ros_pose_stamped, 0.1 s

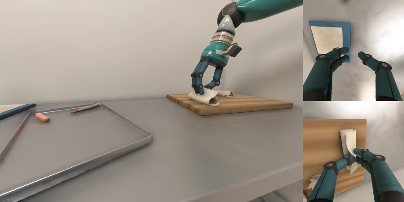R 505 -310 909, 3 32 -95, 8 94 32, 0, tips 0 -4 145, 12 8 146, -12 8 146. L 507 308 936, 19 0 -98, -98 1 -19, 21, tips 0 20 145, 12 -19 146, -12 -18 147. Base. Head -18 12. Camera 183 -29 956, 93 -30 -21, -31 -95 0
right_pose: {position: {x: 0.5053, y: -0.3095, z: 0.9085}, orientation: {x: 0.042, y: 0.986, z: 0.163, w: 0.008}}
right_gripper: {position: 0.0000}
right_thumb: {thumb_x: 0.0000, thumb_y: -0.0035, thumb_z: 0.1446}
right_index: {index_x: 0.0115, index_y: 0.0078, index_z: 0.1461}
right_middle: {middle_x: -0.0115, middle_y: 0.0083, middle_z: 0.1462}
left_pose: {position: {x: 0.5069, y: 0.3081, z: 0.9357}, orientation: {x: -0.701, y: 0.707, z: -0.070, w: 0.067}}
left_gripper: {position: 0.0210}
left_thumb: {thumb_x: 0.0000, thumb_y: 0.0196, thumb_z: 0.1453}
left_index: {index_x: 0.0115, index_y: -0.0187, index_z: 0.1464}
left_middle: {middle_x: -0.0115, middle_y: -0.0183, middle_z: 0.1465}
base: {forward: 0.0000, left: 0.0000, turn_left: 0.000}
head: {pan: -0.313, tilt: 0.209}

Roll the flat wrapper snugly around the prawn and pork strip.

right_pose: {position: {x: 0.5049, y: -0.3112, z: 0.9073}, orientation: {x: 0.042, y: 0.984, z: 0.174, w: 0.007}}
right_thumb: {thumb_x: 0.0000, thumb_y: -0.0003, thumb_z: 0.1422}
right_index: {index_x: 0.0115, index_y: 0.0048, index_z: 0.1445}
right_middle: {middle_x: -0.0115, middle_y: 0.0047, middle_z: 0.1447}
left_pose: {position: {x: 0.5068, y: 0.3084, z: 0.9357}, orientation: {x: -0.701, y: 0.707, z: -0.070, w: 0.067}}
left_gripper: {position: 0.0218}
left_thumb: {thumb_x: 0.0000, thumb_y: 0.0197, thumb_z: 0.1453}
left_index: {index_x: 0.0115, index_y: -0.0191, index_z: 0.1463}
left_middle: {middle_x: -0.0115, middle_y: -0.0184, middle_z: 0.1465}
base: {forward: 0.0001, left: -0.0001, turn_left: 0.000}
